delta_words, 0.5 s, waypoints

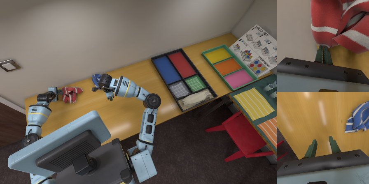R -168 942 451, 0 100 0, -40 0 92, 40. L -627 1103 572, 1 74 67, -1 67 -74, 4. Base. Camera 1943, 4 89 46, 100 -4 0

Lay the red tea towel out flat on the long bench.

R right 0 tipaway 0 L down 4 open 3 B500500500
